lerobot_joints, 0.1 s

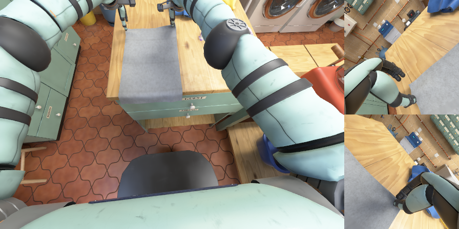R joints 105 10 -71 5 92 -56 31, 796 -74 850, 5 1 -100, 100 8 5, 0, tips 12 34 103, 14 48 105, 3 46 104. L joints 101 32 -76 41 85 -65 59, 786 141 865, 3 0 -100, -100 -6 -3, 43, tips 12 -12 105, 18 -67 105, 3 -68 105. Torso joints 140. Base. Head -6 54. Camera 200 -7 1219, 34 -6 -94, -10 -100 3
{"right_j1.pos": 104.6, "right_j2.pos": 10.3, "right_j3.pos": -71.2, "right_j4.pos": 5.4, "right_j5.pos": 91.5, "right_j6.pos": -55.5, "right_j7.pos": 31.0, "right_grip.pos": 0, "right_thumb_x.pos": 11.7, "right_thumb_y.pos": 34.3, "right_thumb_z.pos": 103.2, "right_index_x.pos": 13.7, "right_index_y.pos": 48.3, "right_index_z.pos": 105.0, "right_middle_x.pos": 3.4, "right_middle_y.pos": 46.2, "right_middle_z.pos": 104.4, "left_j1.pos": 101.0, "left_j2.pos": 32.3, "left_j3.pos": -75.8, "left_j4.pos": 41.0, "left_j5.pos": 85.2, "left_j6.pos": -65.3, "left_j7.pos": 59.0, "left_grip.pos": 54, "left_thumb_x.pos": 12.3, "left_thumb_y.pos": -11.6, "left_thumb_z.pos": 104.7, "left_index_x.pos": 17.6, "left_index_y.pos": -67.4, "left_index_z.pos": 105.2, "left_middle_x.pos": 3.3, "left_middle_y.pos": -67.7, "left_middle_z.pos": 105.1, "t1.pos": 139.9, "forward.pos": 0.0, "left.pos": 0.0, "turn_left.pos": 0.0, "pan.pos": -5.7, "tilt.pos": 54.4}

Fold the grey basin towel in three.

{"right_j1.pos": 104.6, "right_j2.pos": 10.4, "right_j3.pos": -71.2, "right_j4.pos": 5.6, "right_j5.pos": 91.5, "right_j6.pos": -55.5, "right_j7.pos": 31.1, "right_grip.pos": 0, "right_thumb_x.pos": 15.8, "right_thumb_y.pos": 55.1, "right_thumb_z.pos": 93.3, "right_index_x.pos": 16.4, "right_index_y.pos": 32.6, "right_index_z.pos": 98.3, "right_middle_x.pos": 3.9, "right_middle_y.pos": 41.2, "right_middle_z.pos": 101.7, "left_j1.pos": 100.8, "left_j2.pos": 31.3, "left_j3.pos": -75.5, "left_j4.pos": 39.2, "left_j5.pos": 85.4, "left_j6.pos": -64.6, "left_j7.pos": 57.3, "left_grip.pos": 52, "left_thumb_x.pos": 12.3, "left_thumb_y.pos": -13.6, "left_thumb_z.pos": 104.7, "left_index_x.pos": 17.6, "left_index_y.pos": -65.4, "left_index_z.pos": 105.3, "left_middle_x.pos": 3.3, "left_middle_y.pos": -65.7, "left_middle_z.pos": 105.1, "t1.pos": 139.9, "forward.pos": 0.0, "left.pos": 0.0, "turn_left.pos": 0.0, "pan.pos": -5.7, "tilt.pos": 54.3}
